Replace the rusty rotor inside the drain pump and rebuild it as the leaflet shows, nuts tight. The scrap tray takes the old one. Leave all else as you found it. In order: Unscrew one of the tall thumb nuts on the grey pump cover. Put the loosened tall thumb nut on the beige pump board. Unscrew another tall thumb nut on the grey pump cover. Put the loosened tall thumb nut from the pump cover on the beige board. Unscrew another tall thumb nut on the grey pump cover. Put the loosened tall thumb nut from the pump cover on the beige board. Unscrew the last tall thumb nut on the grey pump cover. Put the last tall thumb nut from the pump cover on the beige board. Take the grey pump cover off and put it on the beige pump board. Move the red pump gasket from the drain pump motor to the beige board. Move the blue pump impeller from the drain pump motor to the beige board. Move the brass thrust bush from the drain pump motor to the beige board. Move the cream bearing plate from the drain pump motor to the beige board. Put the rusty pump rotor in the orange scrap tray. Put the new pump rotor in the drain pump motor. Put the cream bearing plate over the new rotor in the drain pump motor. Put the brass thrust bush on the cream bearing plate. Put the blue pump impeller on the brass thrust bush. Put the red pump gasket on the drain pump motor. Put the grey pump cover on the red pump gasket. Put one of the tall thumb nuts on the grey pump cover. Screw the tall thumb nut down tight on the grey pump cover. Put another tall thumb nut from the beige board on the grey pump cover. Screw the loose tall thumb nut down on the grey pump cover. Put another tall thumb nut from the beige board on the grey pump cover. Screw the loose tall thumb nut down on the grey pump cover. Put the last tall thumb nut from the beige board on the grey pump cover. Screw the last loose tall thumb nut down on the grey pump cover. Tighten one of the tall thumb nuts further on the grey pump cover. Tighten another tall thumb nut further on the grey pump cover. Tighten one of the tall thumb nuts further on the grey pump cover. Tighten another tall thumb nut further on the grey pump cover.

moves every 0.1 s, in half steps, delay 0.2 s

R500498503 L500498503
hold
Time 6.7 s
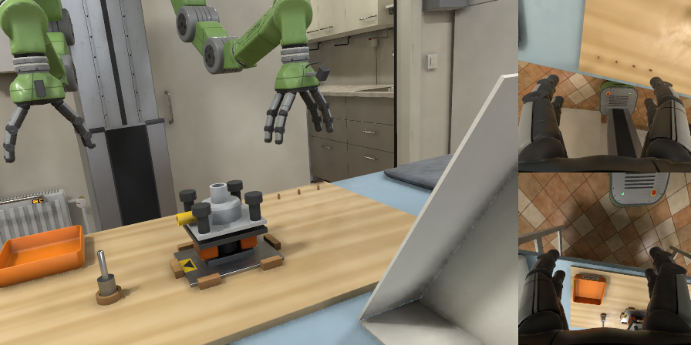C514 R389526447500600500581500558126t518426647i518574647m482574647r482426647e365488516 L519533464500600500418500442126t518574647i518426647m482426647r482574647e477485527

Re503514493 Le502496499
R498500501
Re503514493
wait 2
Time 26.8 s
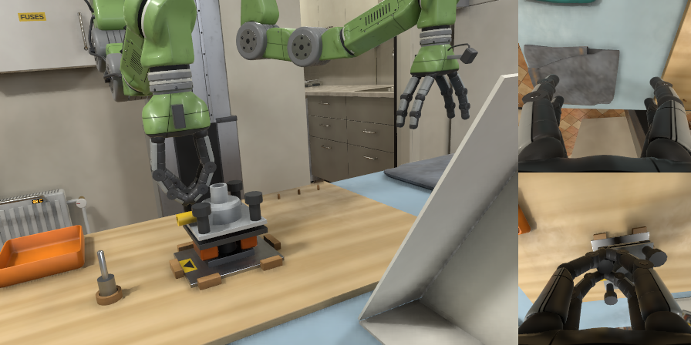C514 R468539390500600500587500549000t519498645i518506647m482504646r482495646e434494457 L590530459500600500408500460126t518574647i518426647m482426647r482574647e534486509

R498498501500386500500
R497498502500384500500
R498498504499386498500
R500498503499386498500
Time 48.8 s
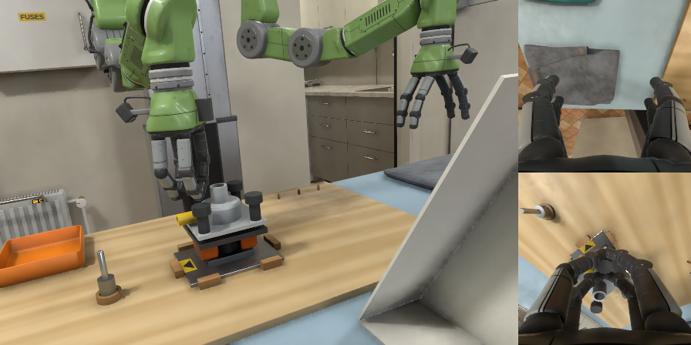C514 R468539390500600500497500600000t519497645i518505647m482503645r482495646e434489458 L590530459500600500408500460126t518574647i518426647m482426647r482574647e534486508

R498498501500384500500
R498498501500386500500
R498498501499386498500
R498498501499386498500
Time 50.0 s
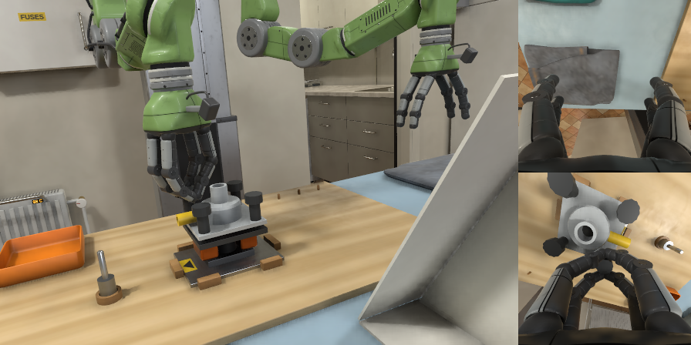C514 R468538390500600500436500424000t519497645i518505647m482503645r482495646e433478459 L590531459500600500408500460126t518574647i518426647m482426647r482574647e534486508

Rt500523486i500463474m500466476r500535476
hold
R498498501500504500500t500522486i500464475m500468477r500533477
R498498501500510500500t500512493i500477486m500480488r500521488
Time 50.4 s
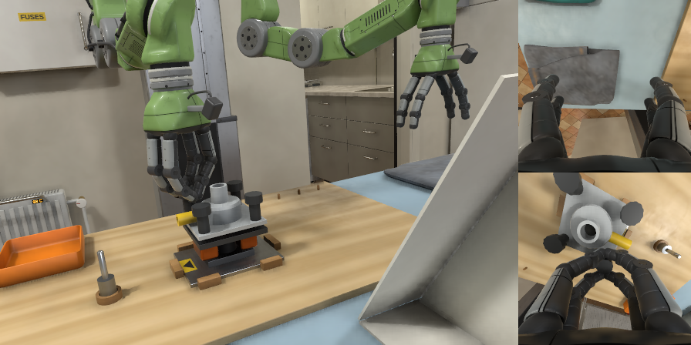C514 R468538390500600500436500423000t519496645i518505647m482504646r482494646e433478459 L590530459500600500408500460126t518574647i518426647m482426647r482574647e534486508

R498496501499532498500t500498499i500497497m500499498r500503498
R498492501499572498500t500491501i500508500m500509501r500493501
R498490501500604500500
R498488501500616500500r500494501
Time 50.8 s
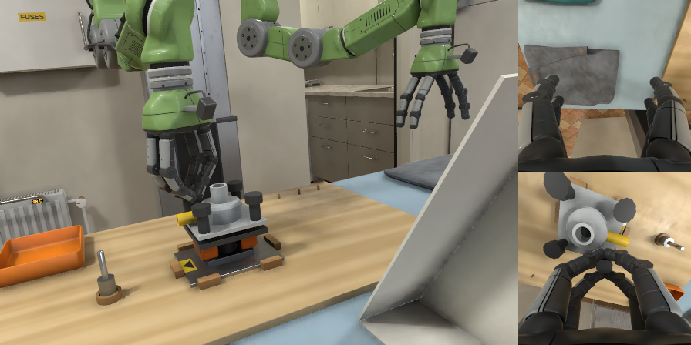C514 R468538390500600500417500444000t519492646i518506646m482507646r482493646e433479459 L590530459500600500408500460126t518574647i518426647m482426647r482574647e534486508

R500490503500616500500r500496500
R500496503500616500500
R498500501500618500500m500501500r500499500
R498498501500616500500
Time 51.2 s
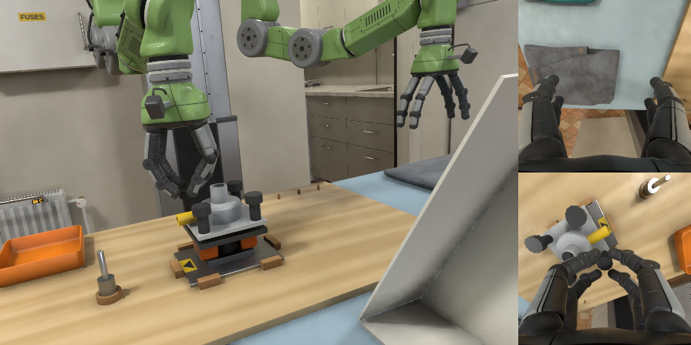C514 R468536390500600500404500529010t519487647i518513647m482513647r482487647e433483459 L591531459500600500408500460126t518574647i518426647m482426647r482574647e534486508

R497498502500616500500
R497500502500616500500
R498500501500616500500
R498498501500616500500
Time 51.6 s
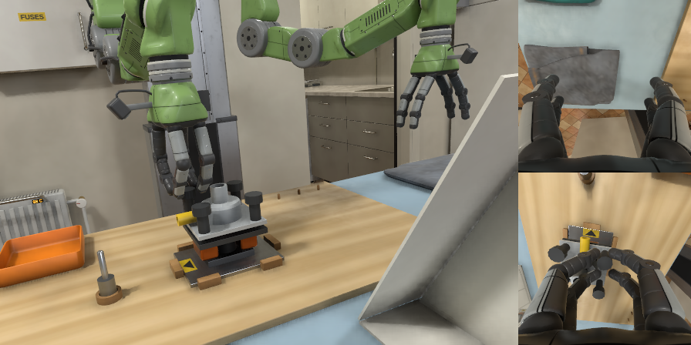C514 R468536390500600500473500596010t519487647i518513647m482513647r482486647e434487458 L590530459500600500408500460126t518574647i518426647m482426647r482574647e534486508

R498498501500616500500
R498500501500618500500
R500500503500618500500
R498498501500616500500
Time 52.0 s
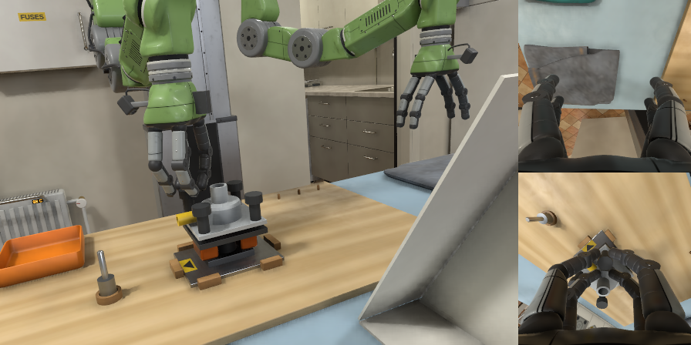C514 R468536390499600500549501587010t519487647i518513647m482513647r482486647e434491457 L591531459500600500408500460126t518574647i518426647m482426647r482574647e534486508

R498498501500616500500
R498498501500616500500
R498500501500616500500
R498500501499616498500
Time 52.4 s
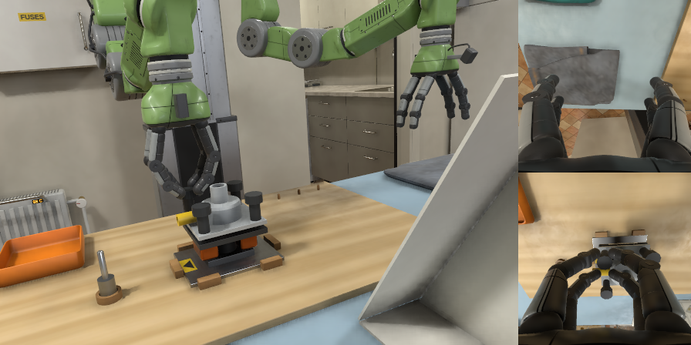C514 R468536390499600500598501517010t519487647i518513647m482513647r482486647e435495456 L591530459500600500408500460126t518574647i518426647m482426647r482574647e534486508

R497500502499616498500
R497498502500618500500
R498500501500618500500
R500506503500616500500
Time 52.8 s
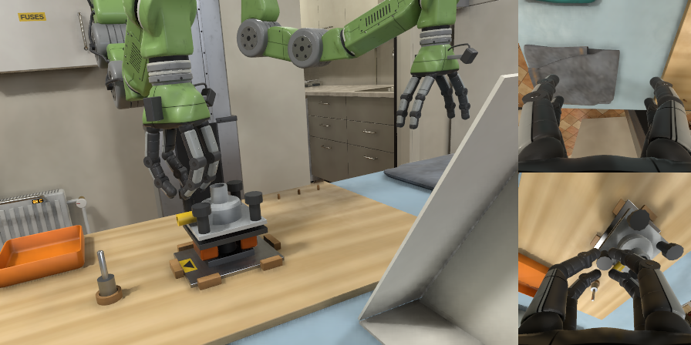C514 R468536390500600500575500434010t519487647i518513647m482513647r482486647e435499455 L591530459500600500408500460126t518574647i518426647m482426647r482574647e534486508

R498508504500614500500
R498508501499616498500
R498506501499598498500
R497502502500552500500
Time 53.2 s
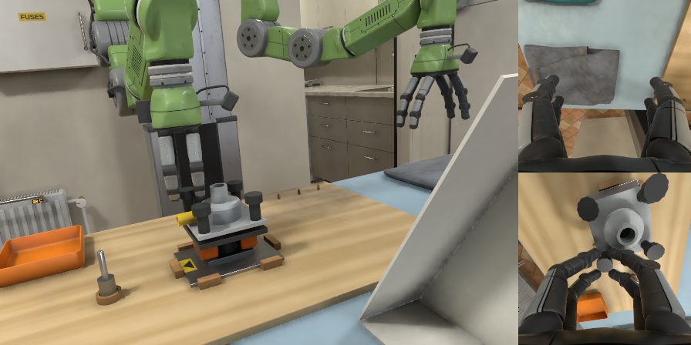C514 R468538390500600500496500400010t519487647i518513647m482513647r482486647e435503455 L591531459500600500408500460126t518574647i518426647m482426647r482574647e534486508

hold
R498498501500502500500
hold
hold
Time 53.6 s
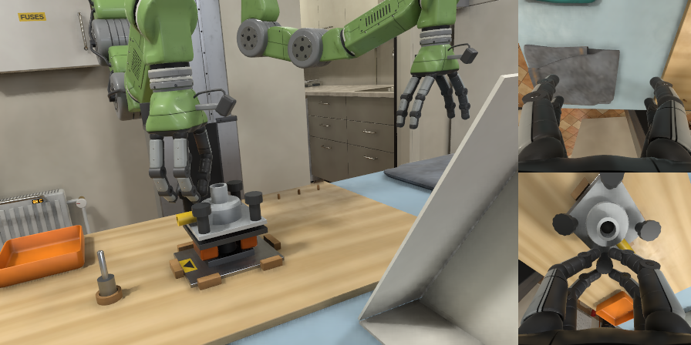C514 R468539390500600500473500404010t519487647i518513647m482513647r482486647e435504454 L591530459500600500408500460126t518574647i518426647m482426647r482574647e534486509

Rt500505500i500495500m500495500r500505500
hold
Rt500505500i500494500m500495500r500506500
Rt500505500i500494500m500494500r500506500
R497498502500492500500t500502499i500496498m500497498r500504498
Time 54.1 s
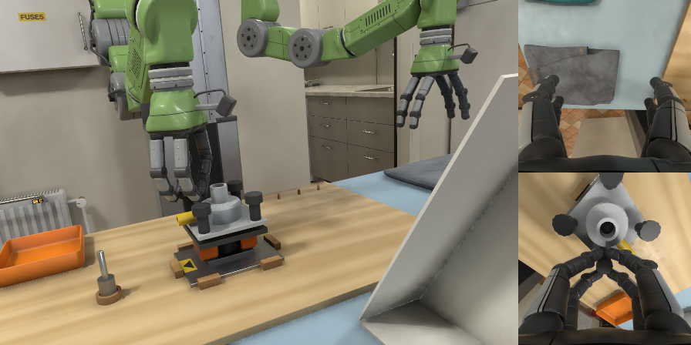C514 R468539390500600500473500404001t519492647i518509647m482509647r482491647e435504454 L591531459500600500408500460126t518574647i518426647m482426647r482574647e534486508

R498498501500472500500t500513494i500481491m500481491r500519491
R498498501500446500500t500524486i500467478m500467478r500533478
R498498501500416500500m500468480r500531480
R498496501499394498500t499525484i500465475m500466476r500535475
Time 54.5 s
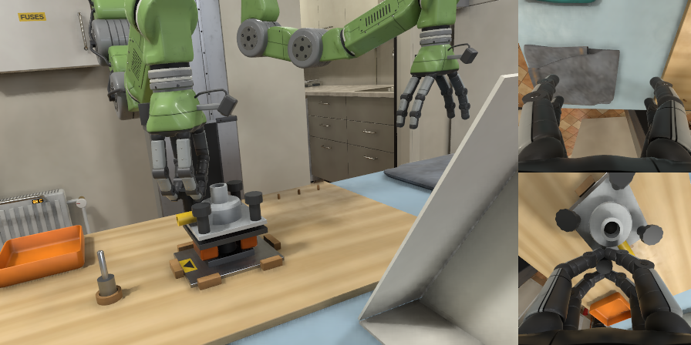C514 R468539390500600500495500400000t519495646i518505646m482505645r482495646e435503454 L591531459500600500408500460126t518574647i518426647m482426647r482574647e534486508

R500496503500386500500t499527482i500461471m500463472r500539471
R498498504500386500500t499530479i500458466m500459467r500542466
R498498501500386500500t500532475i500455460m500457462r500545461
R498498501500386500500t500532476
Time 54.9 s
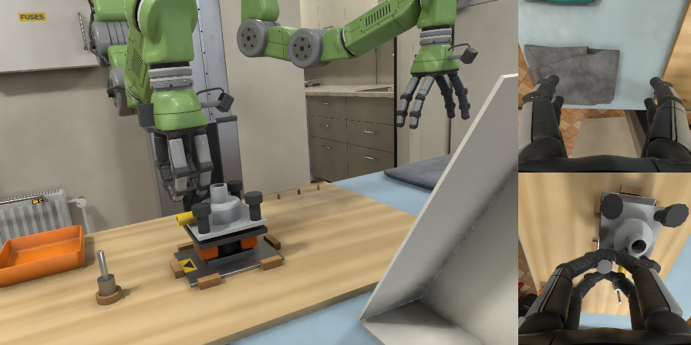C514 R468538390500600500570500429000t519496645i518505646m482504645r482495646e435501455 L591530459500600500408500460126t518574647i518426647m482426647r482574647e534486508

R498498501500386500500
R498498501500384500500
R497498502500386500500
R498498501500386500500
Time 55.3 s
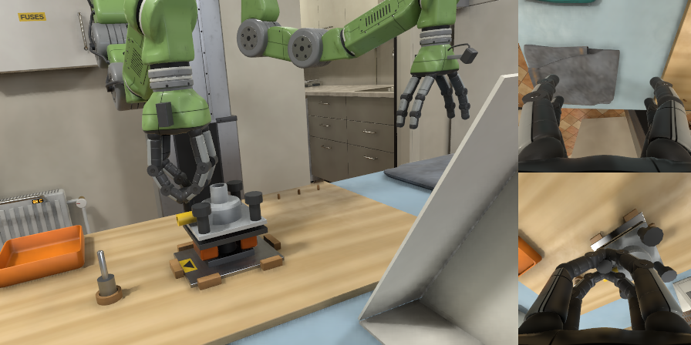C514 R468538390500600500600500508000t519497645i518506646m482504645r482495645e435498456 L591530459500600500408500460126t518574647i518426647m482426647r482574647e534486508

R498498501500386500500
R498498501500386500500
R498498501500386500500
R498498501500386500500
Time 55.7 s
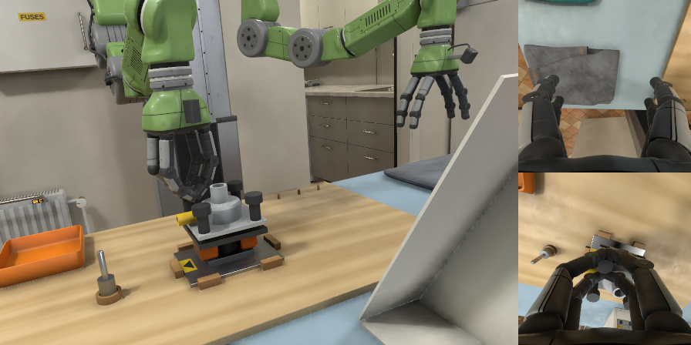C514 R468538390500600500558500582000t519497645i518506646m482504645r482495645e434495457 L591530459500600500408500460126t518574647i518426647m482426647r482574647e534486508

R497500502500386500500
R498498501500386500500
R498498501499386498500
R498498504499386498500
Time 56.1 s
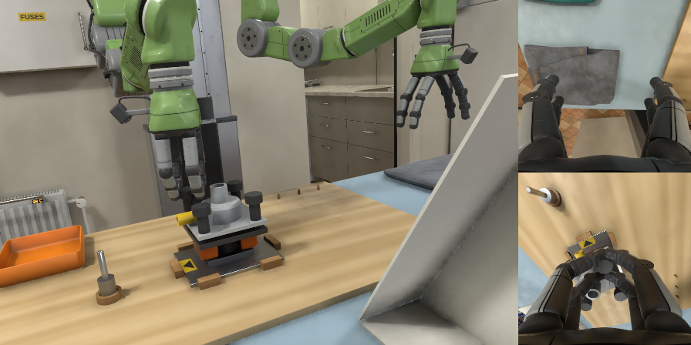C514 R468538390500600500475500597000t519497645i518506646m482504645r482495645e434491457 L591531459500600500408500460126t518574647i518426647m482426647r482574647e534486508

R497498502500386500500
R498498501500384500500
R498498501499386498500
R498500501499386498500
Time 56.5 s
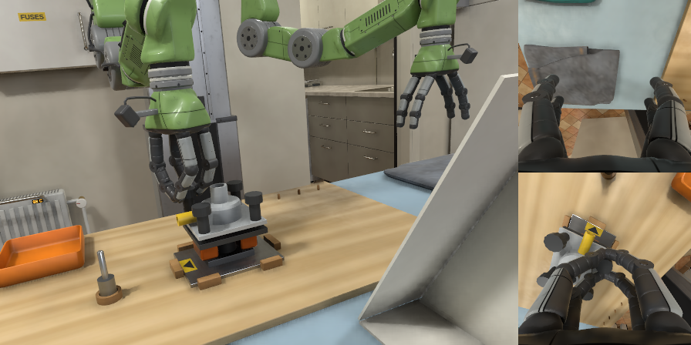C514 R468538390500600500410500543000t519497645i518506646m482504645r482495645e434488458 L590530459500600500408500460126t518574647i518426647m482426647r482574647e534486508

R498500501500386500500
R498498501500386500500
R498498501500386500500
R498498501499404498500
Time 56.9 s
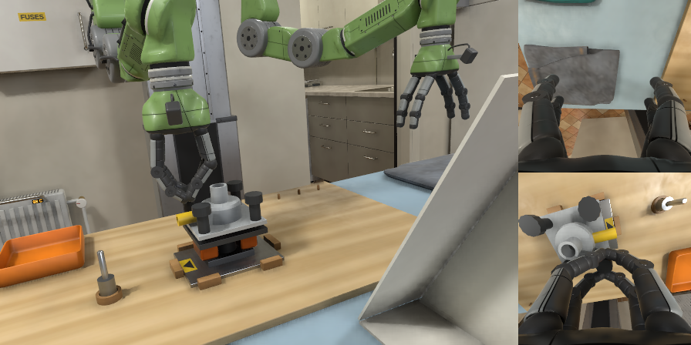C514 R468538390500600500409500458000t519497645i518506646m482504645r482495645e433484458 L590530459500600500408500460126t518574647i518426647m482426647r482574647e534486508

R497496502499448498500
R497492502500484500500
R498490501
R498486501
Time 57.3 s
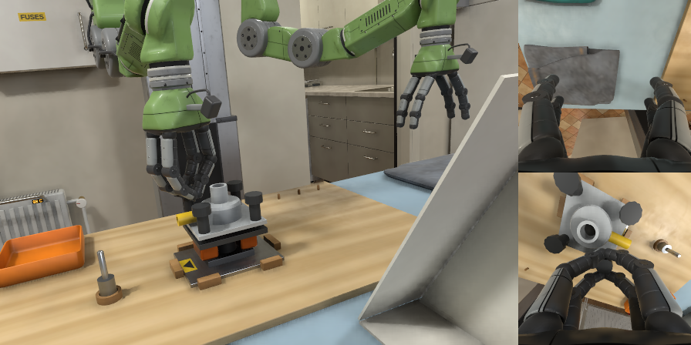C514 R468538390500600500437500423000t519497645i518506646m482504645r482495645e433482459 L590530459500600500408500460126t518574647i518426647m482426647r482574647e534486508

R498482501
R498478501500508500500
R498476501500522500500
R498474501500538500500
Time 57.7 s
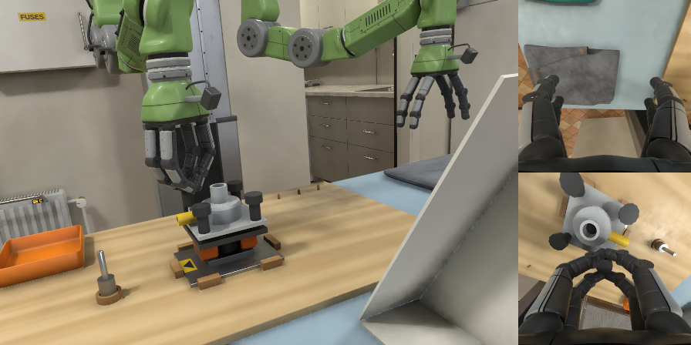C514 R468534390500600500435500424000t519497645i518506646m482504645r482495645e433480459 L591531459500600500408500460126t518574647i518426647m482426647r482574647e534486508

R498476501500558500500
R500482503500560500500
R497492502500534500500
hold
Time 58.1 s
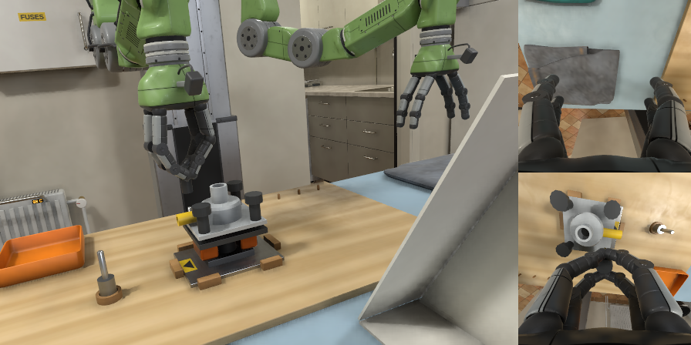C514 R468529390500600500410500456000t519497645i518506646m482504645r482495645e434480458 L591531459500600500408500460126t518574647i518426647m482426647r482574647e534486508

hold
R495480503500504500500
R490464507500514500500t499527482i500459469m500462471r500539470
R473484517500544500500t499522487i500466477m500468479r500533478e487484516 Le502502499
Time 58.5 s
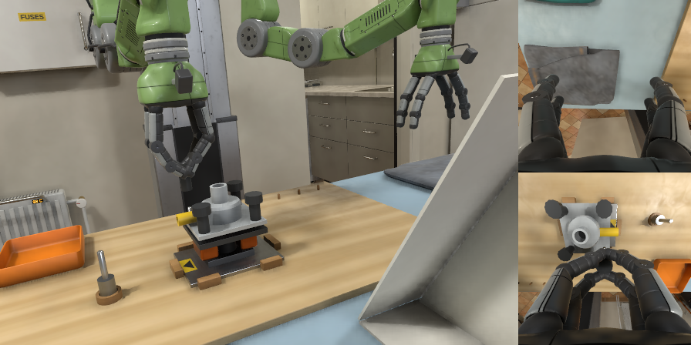C514 R468528390500600500409500459000t519497645i518506646m482504645r482495645e433480458 L591531459500600500408500460126t518574647i518426647m482426647r482574647e534486508

R454516525500578500500t500517490i500472483m500474485r500527484
R442542532500598500500t500515492i500476486m500478487r500523487
R436556534500606500500t500513493i500479488m500480489r500520489
R439566531501606502500t500512494i500481490m500482491r500518490
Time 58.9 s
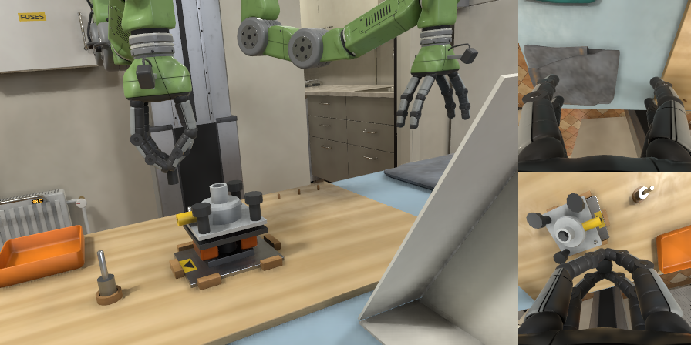C514 R459530394500600499400501509000t519496646i518506646m482505646r482495646e428482465 L591531459500600500408500460126t518574647i518426647m482426647r482574647e534487508

R445572529501598502500t500511495i500482492m500484492r500517492
R454568525500584500500t500510495i500483492m500485492r500516492
R462558522500570500500i500484492m500486493r500515493
R468544518501554502500t499509495i500485492
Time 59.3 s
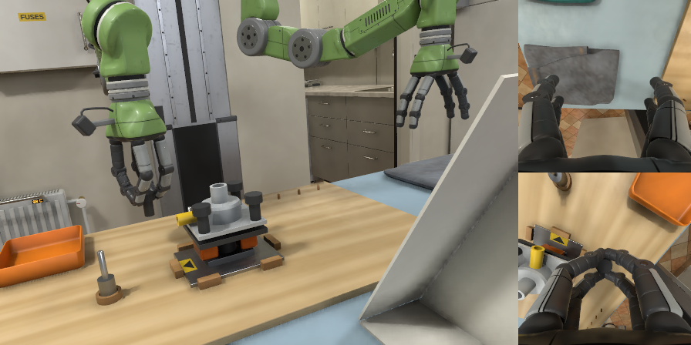C514 R447545401500600500432500574000t519495646i518506647m482505646r482494646e423494473 L590530459500600500408500460126t518574647i518426647m482426647r482574647e534487508

R476534515500540500500i500485493r500514493
R487526509498522501500m500487494
R495522503t500509496i500486493
R500516500500500500500t500508497i500488495m500489495r500512495
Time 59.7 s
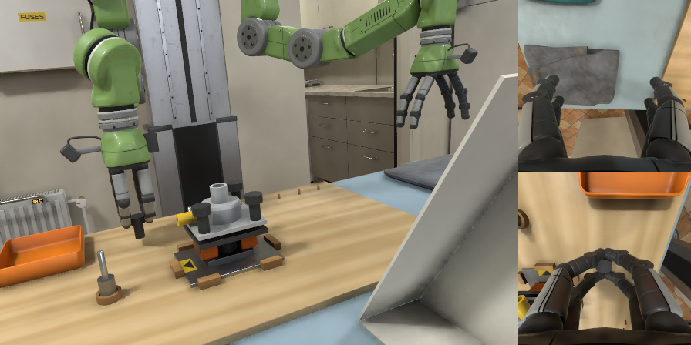C514 R442553404500600500458500591000t518495646i518506646m482505646r482494646e421499478 L590530459500600500408500460126t518574647i518426647m482426647r482574647e534487508

R500514500t500506498i500490496m500491496r500510496
R500514500
R498514501
R500514503
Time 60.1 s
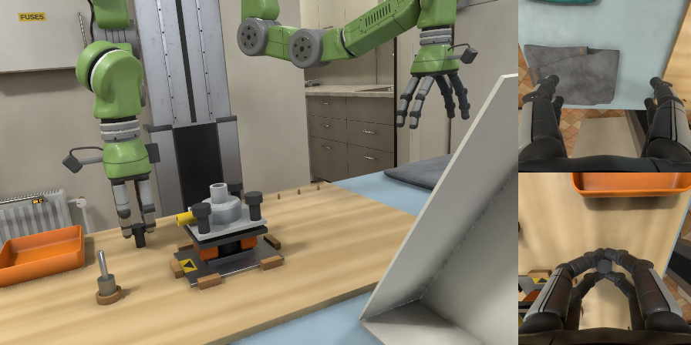C514 R442557403500600500459500591000t519494647i518506647m482505646r482494647e421500477 L590531459500600500408500460126t518574647i518426647m482426647r482574647e534487508

R498512501t500507497
Rt500504498i500493497m500494498r500507497
R498502501t500505497i500492496m500493497r500508496
Rt500506497i500490496m500491496r500510496
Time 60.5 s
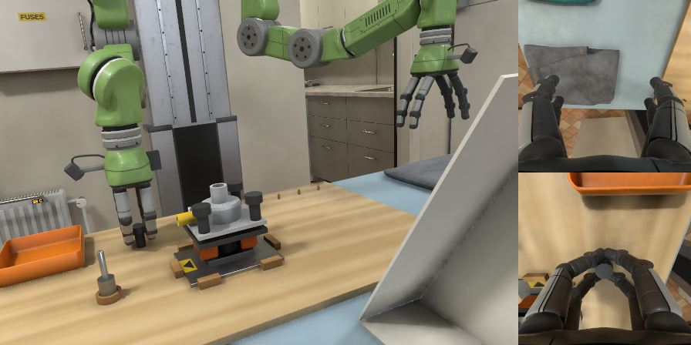C514 R442559403500600500458500591000t519494647i518506647m482505646r482494647e421501477 L590530459500600500408500460126t518574647i518426647m482426647r482574647e534487508

Rt500508497i500489495m500490495r500511495
Rt500508497
Rt500503498i500494497m500495497r500506497
Rt500495499i500504499m500505499r500496499
Rt500489500i500510500m500511500r500490500
Rt500490500i500511500m500511500r500489500
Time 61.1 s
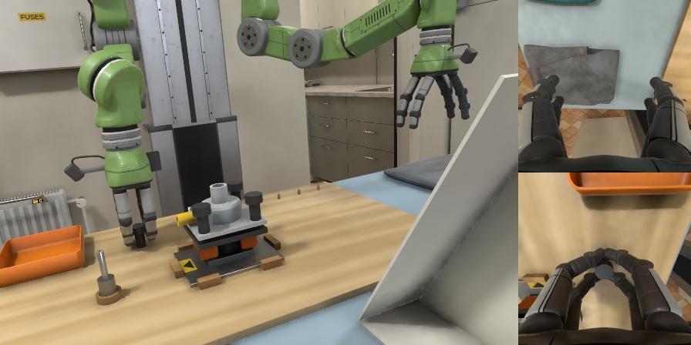C514 R442559403500600500458500591000t519494647i518506647m482506646r482494647e421501477 L590530459500600500408500460126t518574647i518426647m482426647r482574647e534487508

Rm500508501
hold
hold
hold
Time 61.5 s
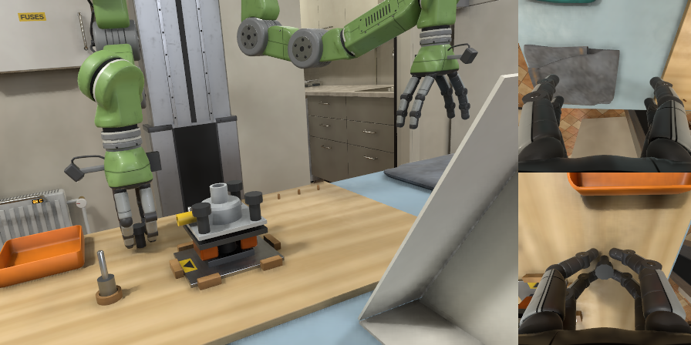C514 R442559403500600500458500591017t519483646i518516646m482516646r482484646e421501477 L590530459500600500408500460126t518574647i518426647m482426647r482574647e534487508

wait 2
R498494501
R498490501
R498482501
R498474501
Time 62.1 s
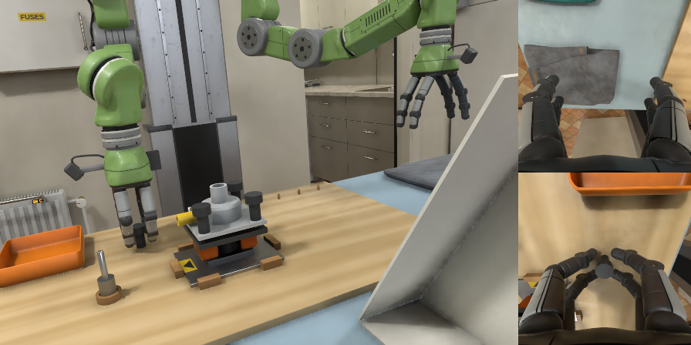C514 R442558403500600500459500591018t519483646i518517646m482517646r482483646e421500477 L590530459500600500408500460126t518574647i518426647m482426647r482574647e534487508

R498466501
R501462502500504500500
R507464500500522500500
R516470498500544500500
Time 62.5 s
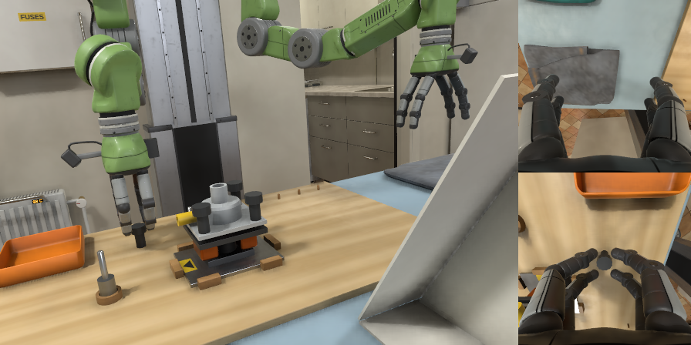C514 R442552403500600500460500591018t519483646i518517646m482517646r482483646e421498477 L590530459500600500408500460126t518574647i518426647m482426647r482574647e534487508

R527476496500566500500
R534480496502584499500
R539478497502596499500
R541476495500602500500
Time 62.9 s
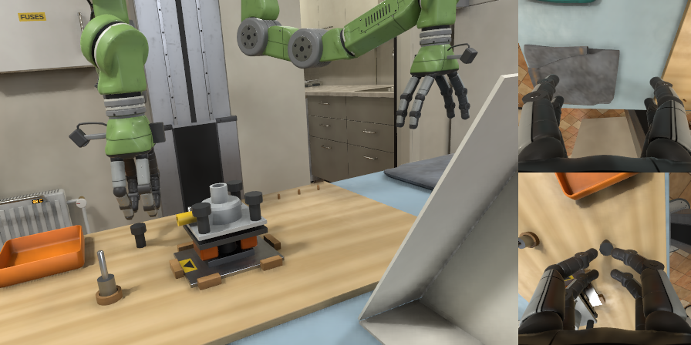C514 R448546402500600500506500600018t519483646i518517646m482517646r482483646e423498474 L590530459500600500408500460126t518574647i518426647m482426647r482574647e534487508

R541476495500604500500
R541474495500604500500
R539476497500604500500
R539476497499604498500
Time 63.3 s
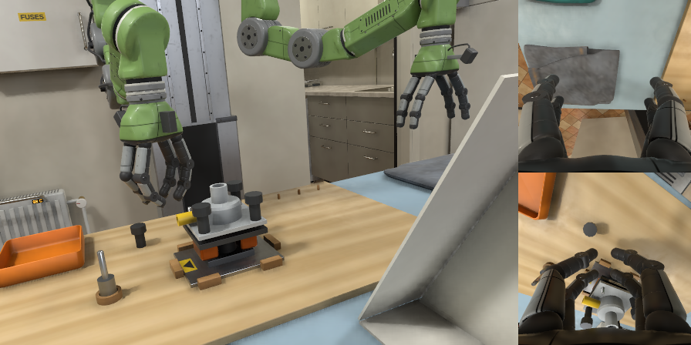C514 R457541401499600500575501566018t519483646i518517646m482517646r482483646e427499469 L590530459500600500408500460126t518574647i518426647m482426647r482574647e534487508

R541476495499604498500
R541474495502604499500
R541474495502604499500
R539478497500604500500
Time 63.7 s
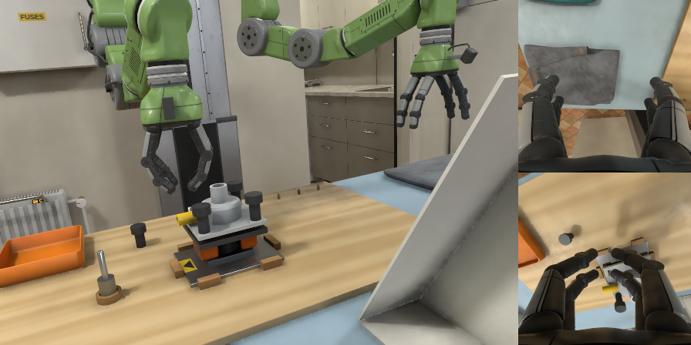C514 R467536400499600500600501492018t519483646i518517646m482517646r482482646e432499464 L590530459500600500408500460126t518574647i518426647m482426647r482574647e534487508

R539480497499604498500
R539482497499604498500
R538486498500598500500
R535490497500590500500
